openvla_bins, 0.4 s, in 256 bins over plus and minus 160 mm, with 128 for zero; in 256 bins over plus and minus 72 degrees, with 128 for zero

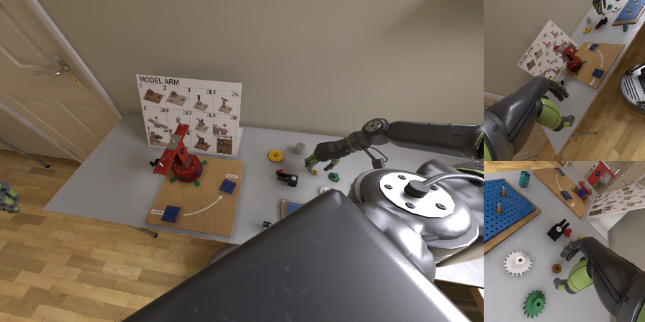R 304 29 643, 0 57 82, -100 -6 4, 48, tips 14 15 124, 24 79 125, 6 78 125, -10 40 66, -22 40 59. L -467 106 298, 0 57 82, -58 67 -47, 40, tips 15 -19 125, 23 -74 125, 6 -75 126, -10 -40 66, -21 -39 60. Base. Head -30 55. Camera 1389, 0 -57 -82

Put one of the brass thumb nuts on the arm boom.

126 128 129 128 128 128 129 128 128 128 128 128 128 128 128 128 128 128 128 128 128 128 128 128 128 128 128 128 107 128 128 128 128 128 128 128 128 128 128 128 128 128 128 128 128 128 128 128 128
